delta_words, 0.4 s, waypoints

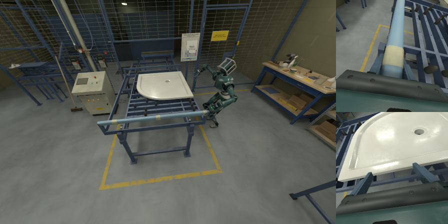R 454 901 1988, -81 58 -8, -11 -2 99, 110. L 457 1016 1093, -82 56 -10, -12 0 99, 44. Base. Camera 2012, -2 67 74, 100 3 0

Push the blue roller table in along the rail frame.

R right 0 L left 4 away 24 tipaway 1 close 10 B500501501
